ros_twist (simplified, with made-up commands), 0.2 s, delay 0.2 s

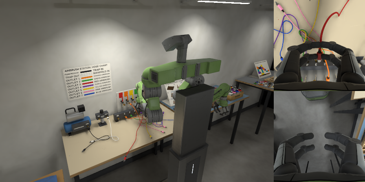R 16 -511 195, 0 0 -100, 100 -8 0, 25, tips 18 -21 131, 18 21 130, -18 21 131, -18 -21 131. L 455 69 192, -1 1 -100, 6 100 1, 0, tips 19 8 130, 18 -4 130, -18 -12 129, -18 12 130. Base. Camera -761 756 982, 81 -43 -39, -48 -88 -3

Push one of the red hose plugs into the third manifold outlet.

right_twist: {linear: {x: 0.000, y: 0.000, z: 0.000}, angular: {x: 0.00, y: 0.00, z: 0.00}}
right_gripper: {position: 0.025}
right_thumb: {thumb_x: 0.000, thumb_y: 0.000, thumb_z: 0.000}
right_index: {index_x: 0.000, index_y: 0.000, index_z: 0.000}
right_middle: {middle_x: 0.000, middle_y: 0.000, middle_z: 0.000}
right_ring: {ring_x: 0.000, ring_y: 0.000, ring_z: 0.000}
left_twist: {linear: {x: 0.022, y: -0.017, z: -0.162}, angular: {x: 0.00, y: 0.00, z: 0.00}}
left_gripper: {position: 0.000}
left_thumb: {thumb_x: 0.000, thumb_y: 0.000, thumb_z: 0.000}
left_index: {index_x: 0.000, index_y: 0.000, index_z: 0.000}
left_middle: {middle_x: 0.000, middle_y: 0.000, middle_z: 0.000}
left_ring: {ring_x: 0.000, ring_y: -0.004, ring_z: -0.006}
cmd_vel: {linear: {x: 0.000, y: 0.000}, angular: {z: 0.00}}
